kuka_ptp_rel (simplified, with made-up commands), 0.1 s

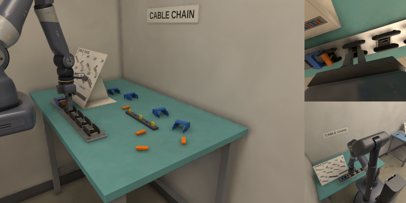R joints -23 46 118 0 17 23, 341 123 34, -1 0 -100, 0 -100 0, 15. Torso joints 538. Base. Camera 64 -901 414, 57 75 -33, 80 -60 1

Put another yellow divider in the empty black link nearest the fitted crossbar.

PTP_REL {A1 0.01, A2 -0.19, A3 0.03, A4 -0.01, A5 0.15, A6 0.00}
GRIP(0.0)
